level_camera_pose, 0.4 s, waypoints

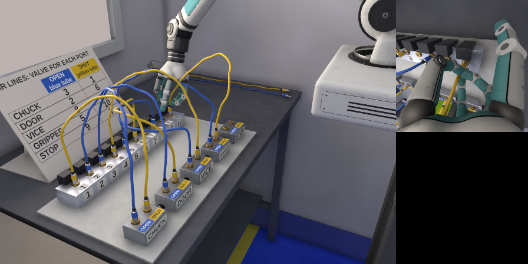R -102 498 1122, -16 95 -27, 97 20 12, 0, tips 0 -7 132, 89 -29 145, 4 3 131, -7 8 133, -89 -29 145. Base. Camera 1442, 0 47 88, 100 1 0
R474625531484595473597520512000t500500500i500500500m500500500r500500500l500500500 B500500500

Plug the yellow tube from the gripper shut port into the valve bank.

R475627530484595473597520512000t500515486m492490489r511487487
